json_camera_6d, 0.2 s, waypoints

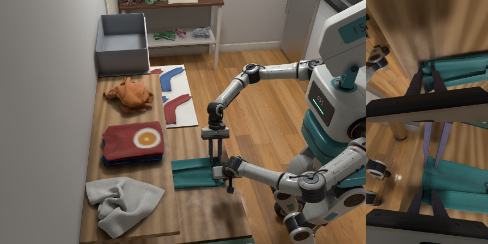R 157 192 1642, 2 98 22, -99 5 -14, 28. L 172 265 1560, -12 36 93, -99 4 -14, 28. Base. Camera 2006, 0 -75 -66
{"right": {"position": [0.157, 0.192, 1.642], "rotation": [0.148, 0.212, -0.966, -0.989, 0.052, -0.140], "gripper": 0.028}, "left": {"position": [0.172, 0.265, 1.560], "rotation": [0.087, 0.932, -0.352, -0.989, 0.040, -0.139], "gripper": 0.028}, "base": [0.000, 0.000, 0.000]}

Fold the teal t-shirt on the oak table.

{"right": {"position": [0.154, 0.195, 1.645], "rotation": [0.149, 0.222, -0.963, -0.989, 0.055, -0.141], "gripper": 0.022}, "left": {"position": [0.170, 0.269, 1.563], "rotation": [0.093, 0.932, -0.350, -0.990, 0.048, -0.136], "gripper": 0.022}, "base": [0.000, 0.000, 0.000]}
